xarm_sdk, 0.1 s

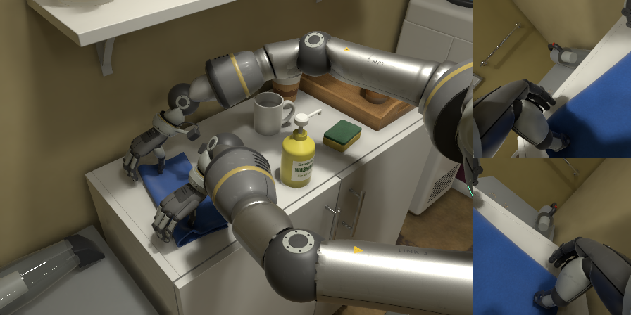R 847 -234 25, 9 6 -99, 83 55 11, 49, tips 13 8 105, 18 70 105, 4 70 105, -11 70 102, -23 72 92. L 744 -77 25, 9 6 -99, -83 -55 -10, 49, tips 12 -8 105, 17 -70 105, 3 -70 105, -11 -71 102, -23 -72 92. Camera 557 488 696, 8 -76 -64, -100 -10 -1
right.set_servo_cartesian([847.2, -233.6, 25.4, 173.9, -0.1, 123.4])
right.set_gripper_position(518)
right.move_thumb(12.7, 8.3, 104.6)
right.move_index(17.7, 70.0, 105.4)
right.move_middle(3.7, 70.1, 105.2)
right.move_ring(-10.9, 70.3, 102.4)
right.move_little(-23.3, 72.4, 92.1)
left.set_servo_cartesian([744.0, -76.9, 25.1, -174.1, 0.1, -56.5])
left.set_gripper_position(521)
left.move_thumb(12.4, -8.2, 104.6)
left.move_index(17.5, -70.2, 105.4)
left.move_middle(3.2, -70.2, 105.4)
left.move_ring(-10.7, -70.8, 101.8)
left.move_little(-23.3, -72.2, 91.6)

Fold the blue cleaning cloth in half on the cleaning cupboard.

right.set_servo_cartesian([844.3, -234.9, 34.4, 173.9, -0.1, 123.4])
right.set_gripper_position(669)
right.move_thumb(12.7, 0.3, 104.6)
right.move_index(17.7, 79.0, 105.4)
right.move_middle(3.7, 79.1, 105.1)
right.move_ring(-10.9, 79.3, 102.4)
right.move_little(-22.3, 77.4, 91.0)
left.set_servo_cartesian([742.0, -77.1, 35.1, -174.1, 0.1, -56.5])
left.set_gripper_position(667)
left.move_thumb(12.4, -0.2, 104.6)
left.move_index(17.5, -78.2, 105.4)
left.move_middle(3.2, -79.2, 105.4)
left.move_ring(-10.7, -78.8, 101.8)
left.move_little(-22.3, -77.2, 90.6)
